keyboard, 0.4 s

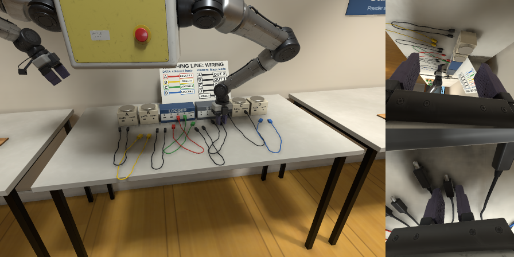R 142 506 1036, 0 100 0, 96 0 27, 22. L -575 241 940, 47 88 7, -15 0 99, 94. Base. Camera 1270, -1 47 88, 100 2 0

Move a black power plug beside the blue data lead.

R> f8
